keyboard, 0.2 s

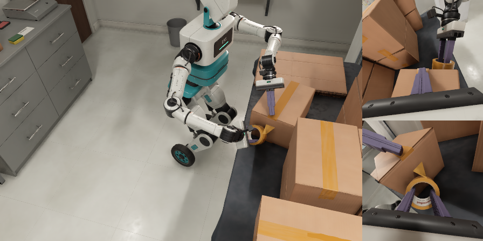R 311 1171 1019, 62 61 50, 12 55 -82, 49. L 391 1056 1060, 3 69 -72, -90 34 28, 0. Base. Camera 1248, -4 71 70, 100 6 0

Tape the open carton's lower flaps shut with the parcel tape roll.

R> a10 w7 i5 e7 j12 z31 L> z5
